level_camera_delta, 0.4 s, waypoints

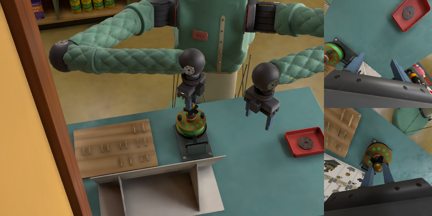R 56 1335 1191, 0 100 0, 58 0 82, 25. L 282 1311 1089, 0 100 0, 68 0 -73, 75. Camera 1514, -3 75 66, 100 4 0

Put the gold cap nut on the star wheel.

R499504501500500500476 L500500500
